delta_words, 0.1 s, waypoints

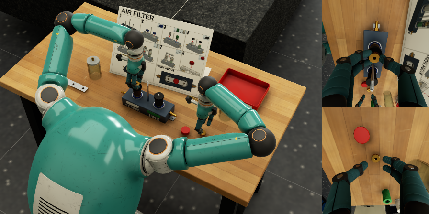R 168 1441 1101, 0 100 0, 50 0 87, 33, tips 0 -26 146, 12 24 147, -12 25 147. L -94 1373 1269, 1 100 0, 47 0 88, 13, tips 0 15 143, 12 -15 145, -12 -13 145. Base. Camera 2337, 0 77 64, 100 0 0

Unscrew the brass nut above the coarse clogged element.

R right 0 open 1t500499500i500500500m500501500 L left 3 up 1 ccw 43 close 13t500491496i500508497m500507498 B500500501
